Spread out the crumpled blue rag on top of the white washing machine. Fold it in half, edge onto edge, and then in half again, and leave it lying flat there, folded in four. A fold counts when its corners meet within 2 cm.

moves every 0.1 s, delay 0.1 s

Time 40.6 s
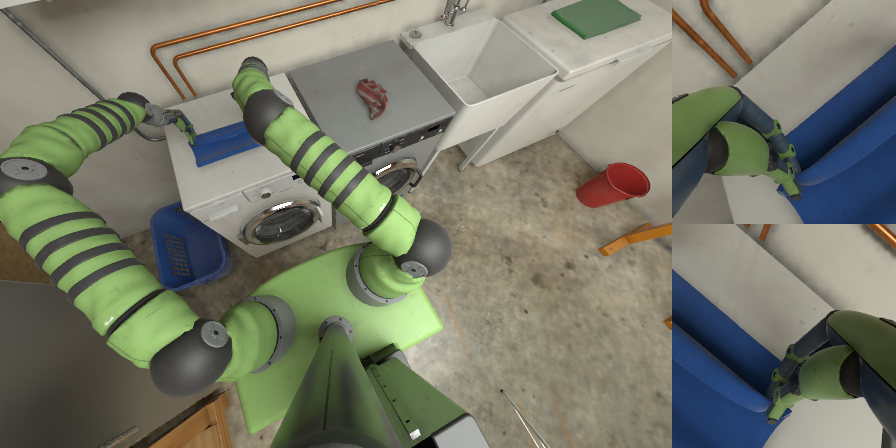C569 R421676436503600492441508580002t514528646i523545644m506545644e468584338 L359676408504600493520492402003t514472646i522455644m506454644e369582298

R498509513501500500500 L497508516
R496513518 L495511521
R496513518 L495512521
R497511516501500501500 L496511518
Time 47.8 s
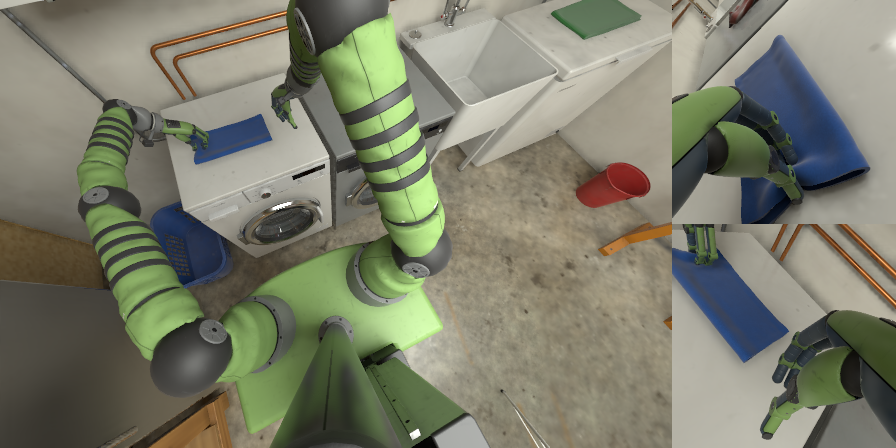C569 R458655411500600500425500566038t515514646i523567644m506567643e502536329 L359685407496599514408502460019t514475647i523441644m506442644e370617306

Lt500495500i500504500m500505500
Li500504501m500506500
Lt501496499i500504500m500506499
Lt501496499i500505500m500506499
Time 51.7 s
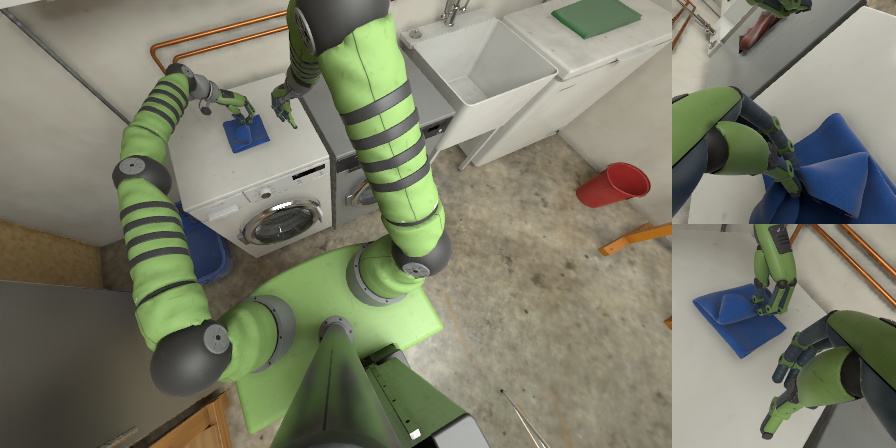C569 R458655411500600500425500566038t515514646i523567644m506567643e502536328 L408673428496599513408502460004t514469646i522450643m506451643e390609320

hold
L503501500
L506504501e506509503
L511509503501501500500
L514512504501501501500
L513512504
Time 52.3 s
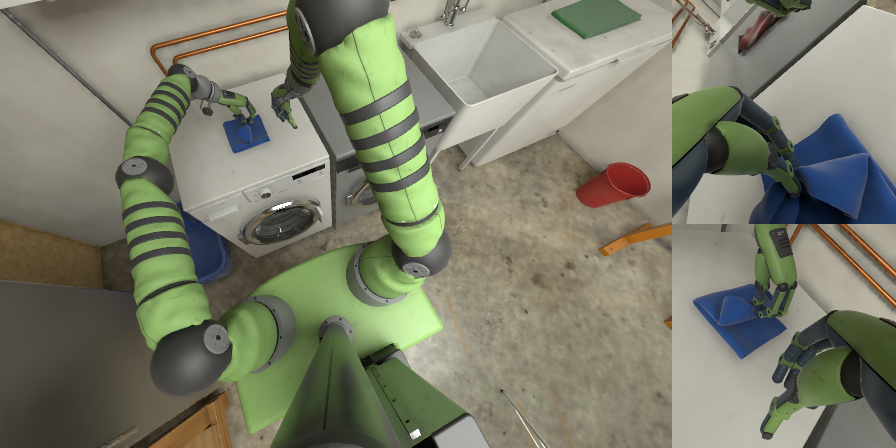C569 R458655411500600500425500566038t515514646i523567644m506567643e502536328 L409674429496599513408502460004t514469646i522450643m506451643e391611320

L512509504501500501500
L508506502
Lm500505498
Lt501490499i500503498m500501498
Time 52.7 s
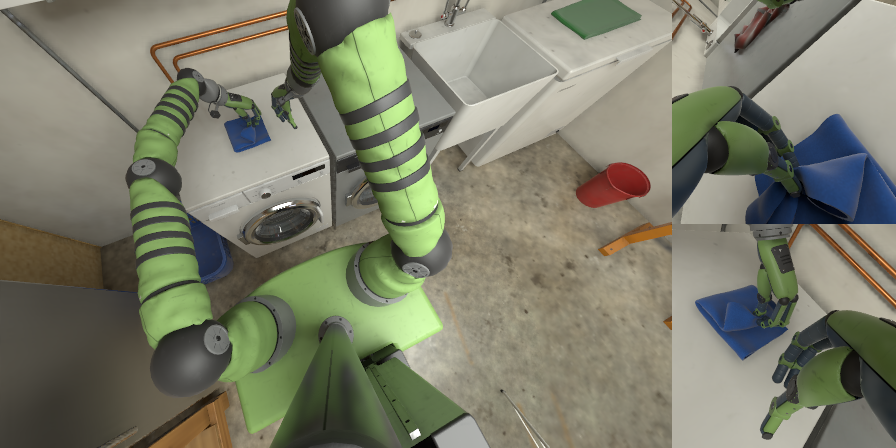C569 R458655411500600500425500566038t515514646i523567644m506567643e502536328 L413678430495599514408501461004t514469646i522450643m506451643e394613322

Lt501501500i500496500m500494500
Lt501508500i500491500m500490500
Lt500510501i500491501m500491501
Lt500509500m500494500
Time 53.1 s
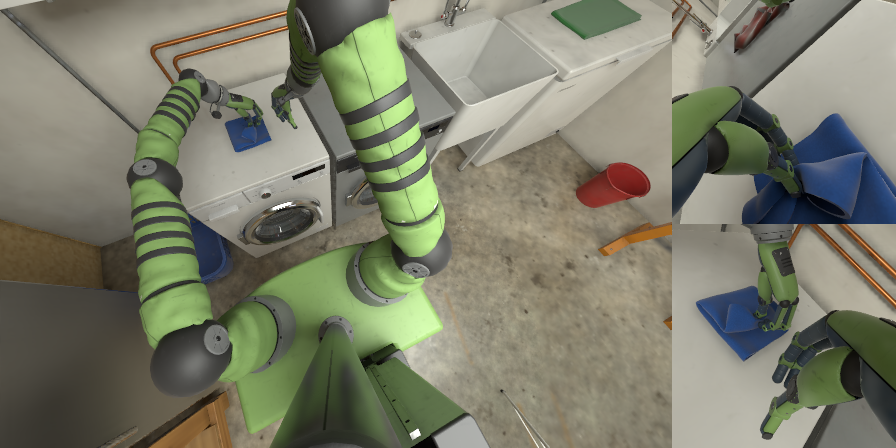C569 R458655411500600500425500566038t515514646i523567644m506567643e502536329 L413678431495599514408501461012t515471646i523445643m506444643e394613322

Lt500504500m500498500
Lt500501500
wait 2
L505497500
L509495502t500503500i500497500m500497500
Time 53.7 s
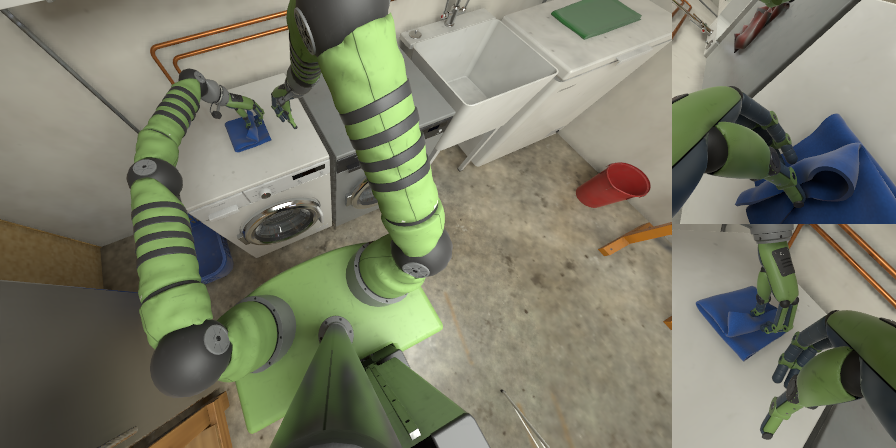C569 R458655411500600500425500566038t515514646i523567644m506567643e502536329 L413678431495599514408501461025t515479647i523439644m506439644e394613322

L515489505t500504500i500496500m500496500
L517482505t500502500i500498500m500498500
L513470502t500507500i500494500m500494500
L506461495499500499500t500503500i500497500m500497500
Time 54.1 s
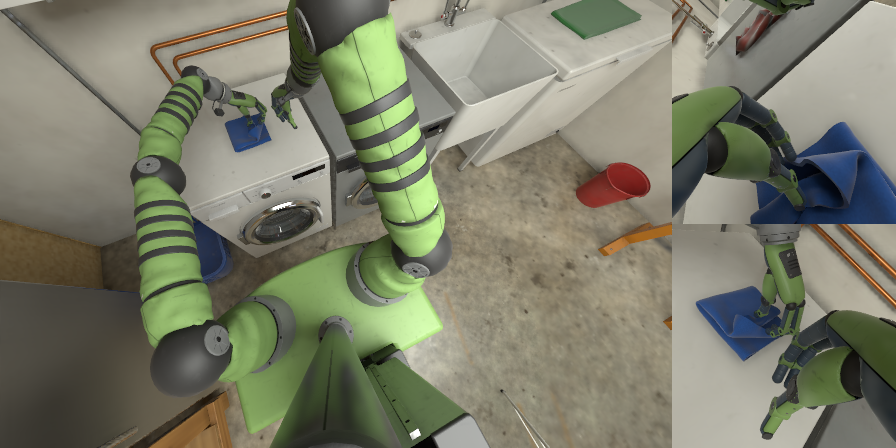C569 R458655411500600500425500566038t515514646i523567644m506567643e502536328 L417676432495599514408501461032t515482647i523436644m506436644e397613323

L500467479496500498500t500508499i500493500m500493500
L497481464492500496500t500503500i500497500m500497500
L496500455489500495500t500507499i500493500m500493500
L496513454489500495500t500511499i500489500m500489500
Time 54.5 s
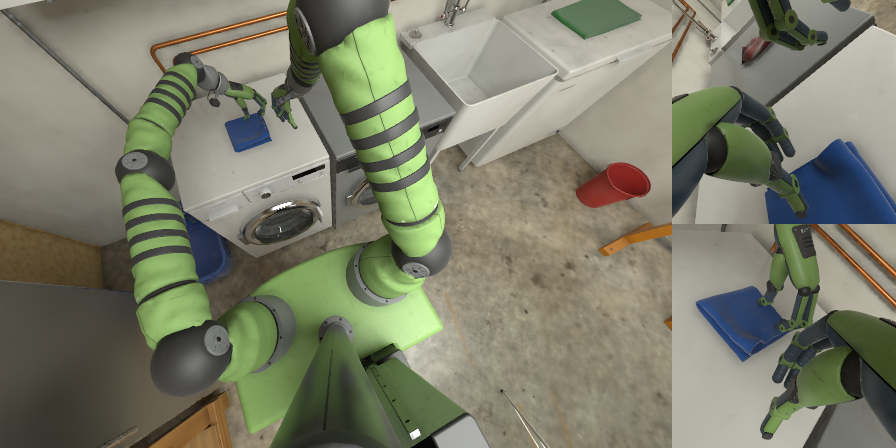C569 R458655411500600500425500566038t515514646i523567644m506567643e502536328 L418667428497599512408501460045t515489646i523429644m506429644e392606321

L497523465491500496500t500512498i500488500m500489500
L499528478m500493500
L500530489
L501531495e500521501
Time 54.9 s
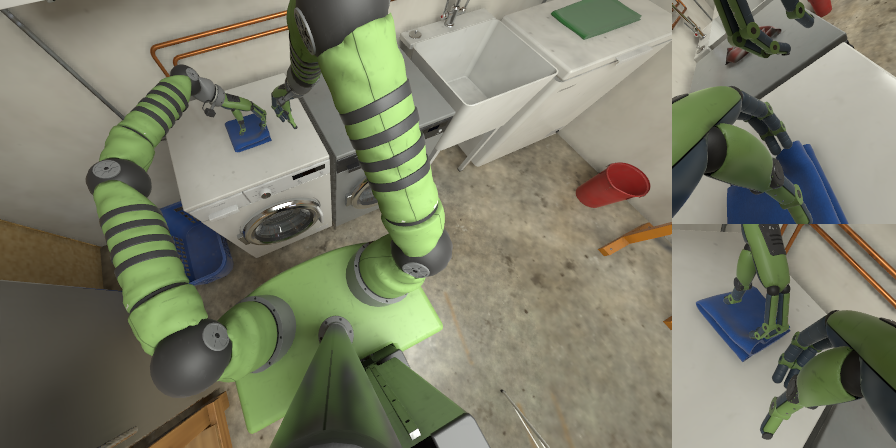C569 R458655411500600500425500566038t515514646i523567644m506567643e502536329 L417672416501600502408502460069t515501645i523417644m506418644e382606315

L500527497e501520502
L500521499
L500513499
hold
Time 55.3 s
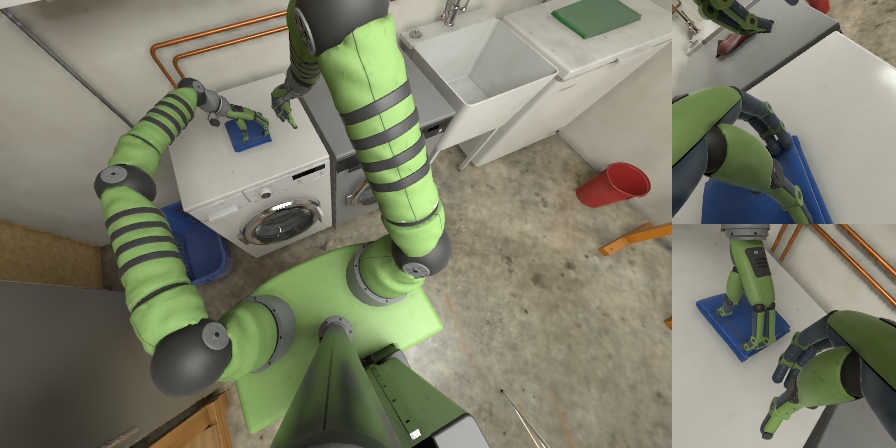C569 R458655411500600500425500566038t515514646i523567644m506567643e502536328 L417681415502600501408502460070t515501645i523416644m506417644e382611315

hold
hold
hold
L501492499
L501483499t501501500
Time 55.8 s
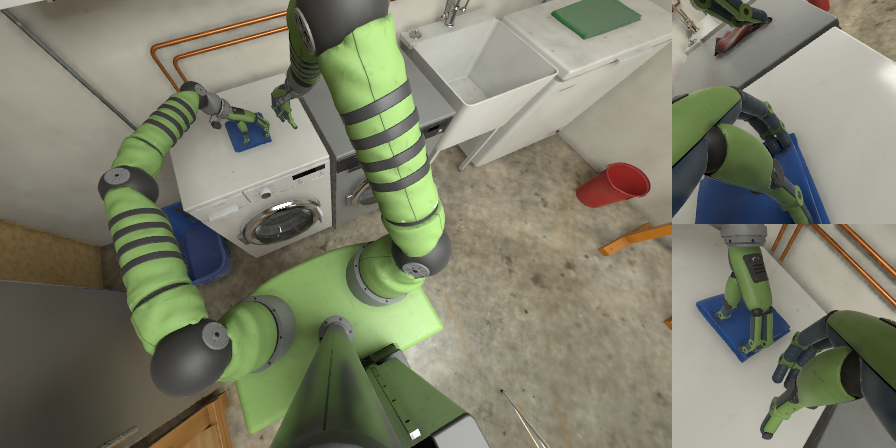C569 R458655411500600500425500566038t515514646i523567644m506567643e502536329 L417683415501600501408502460070t515501645i523416644m506417644e382612315

L500470499
L499461497500499500500
L492459491500494500500
L483463484500488500500t499500500
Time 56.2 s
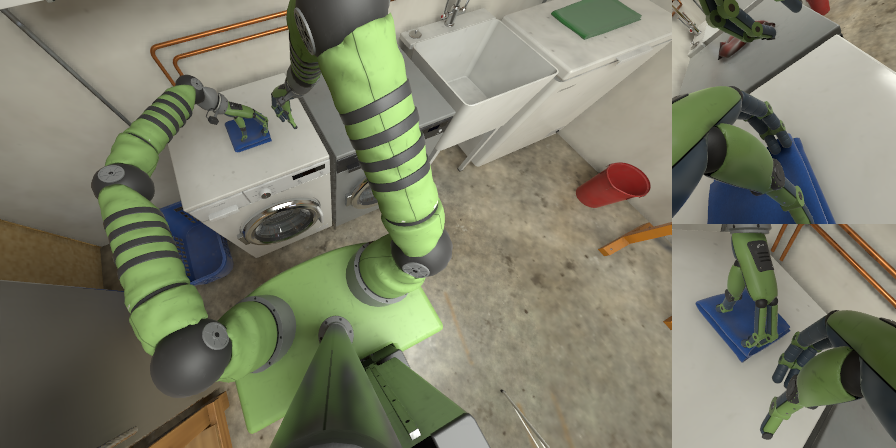C569 R458655411500600500425500566038t515514646i523567644m506567643e502536328 L417676415501600501408502460071t516502645i523416644m506417644e381608315

L472470476500482500500
L465475470500478500500e457468457
L462479466499476500500
L461480464499474500500
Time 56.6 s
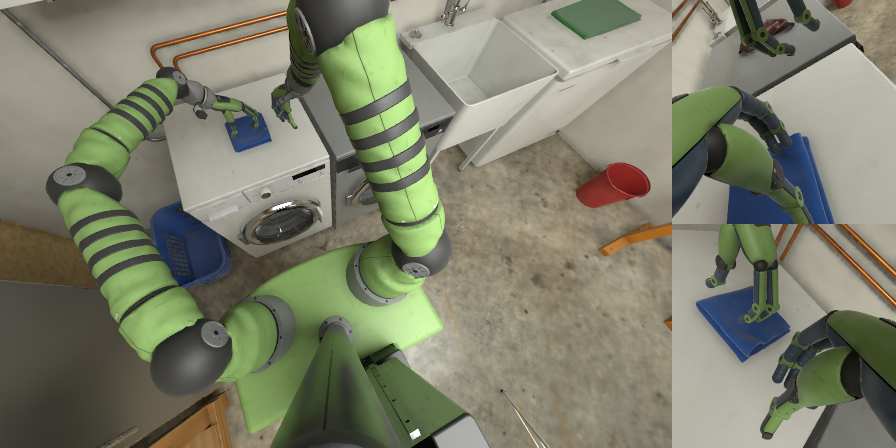C569 R458655411500600500425500566038t515514646i523567644m506567643e502536329 L410666410501600501415501447071t515502645i523416644m506417644e372598306

L460481464499474500500
L460480464500474500500
L460481464500474500500
L460480464500474500500
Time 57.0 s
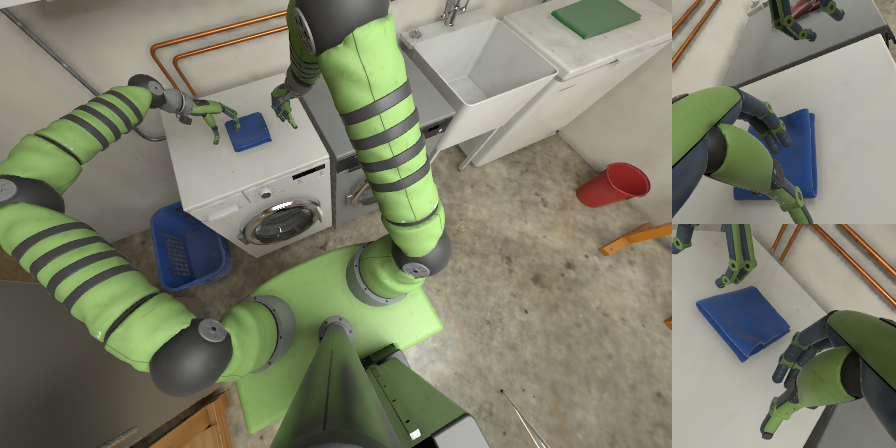C569 R458655411500600500425500567038t515514646i523567644m506567643e502536329 L398660400500600501433501426071t515502645i523416644m506417644e361585291

L460481464499473500500
L461481465499474500500
L466483470499477500500
L473486476500482500500
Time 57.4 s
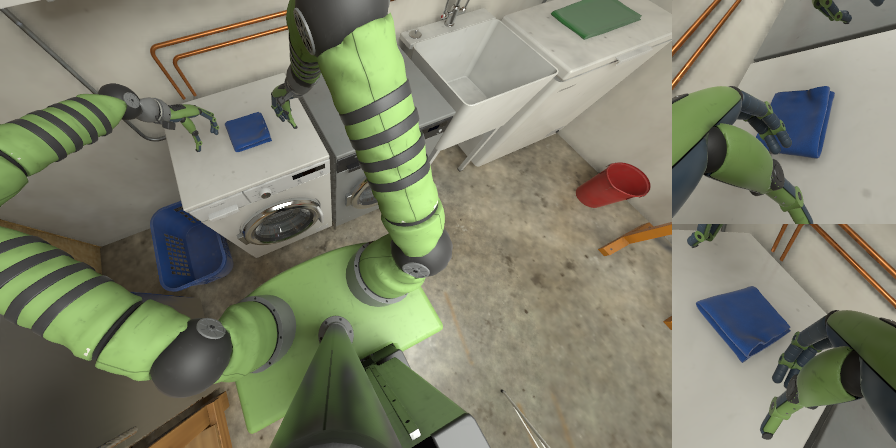C569 R458655411500600500425500566038t515514646i523567644m506567643e502536329 L385654389500600500456500410071t515502645i523416644m506417644e359570277

L483491484
L491495491500494500500
hold
hold
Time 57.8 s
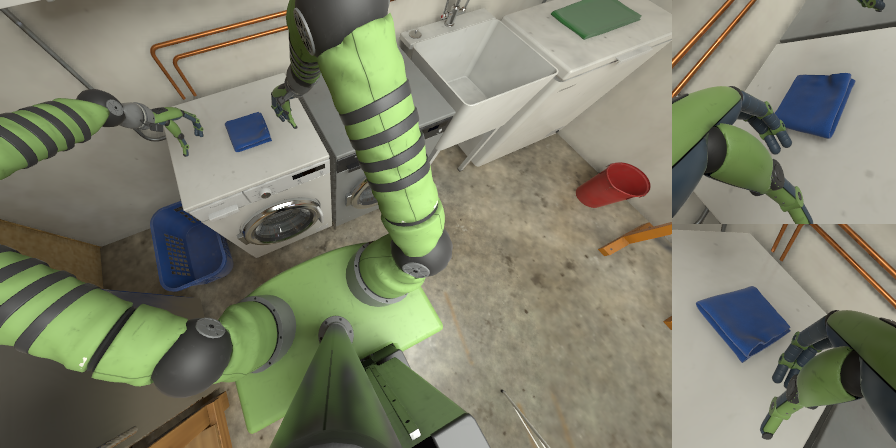C569 R458655411500600500425500566038t515514646i523567644m506567643e502536329 L378651383501600501471501404071t515502645i523416644m506417644e360562271

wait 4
L502498500
hold
hold
L502499500
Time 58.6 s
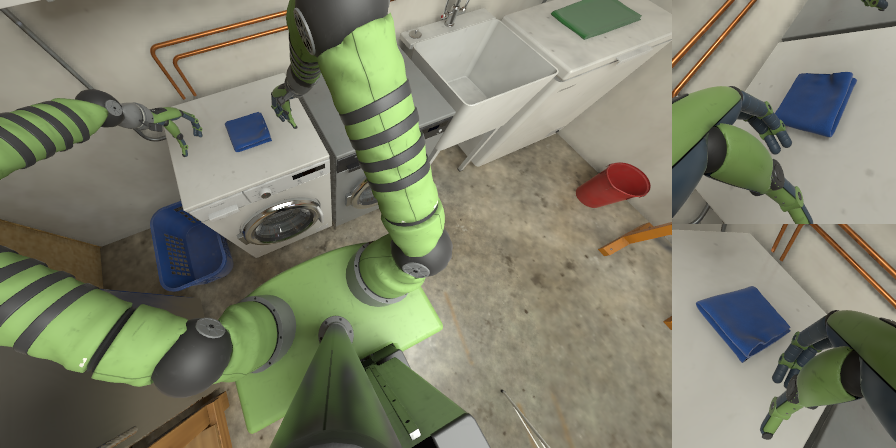C569 R458655411500600500425500566038t515514646i523567644m506567643e502536329 L378651383501600500471500404071t515502645i523416644m506417644e361561270

hold
hold
hold
hold
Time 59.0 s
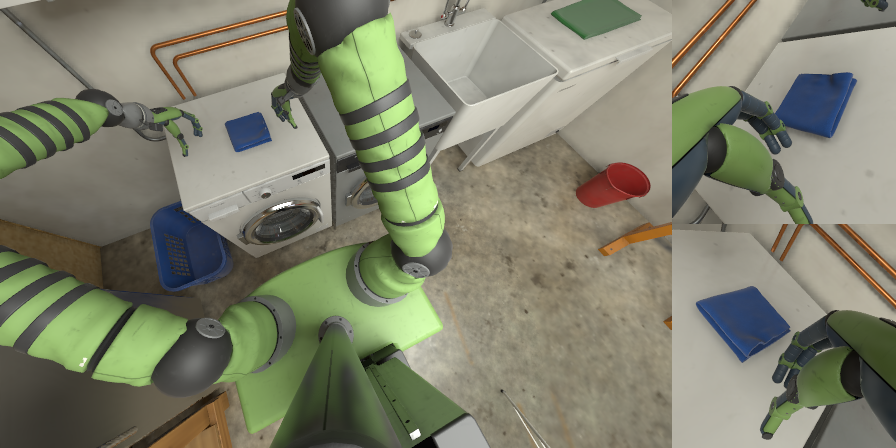C569 R458655411500600500425500566038t515514646i523567644m506567643e502536329 L378651383501600500471500404071t515502645i523416644m506417644e361561271

hold
hold
hold
hold
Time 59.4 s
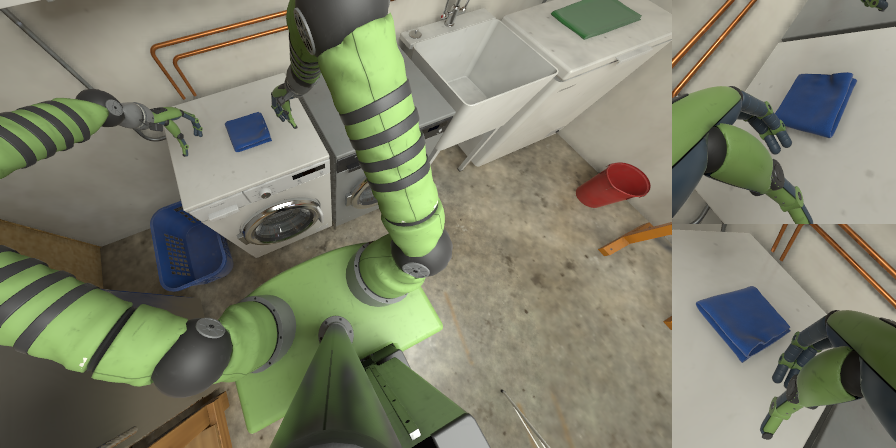C569 R458655411500600500425500566038t515514646i523567644m506567643e502536329 L378651383501600500471500404071t515502645i523416644m506417644e361561271

done
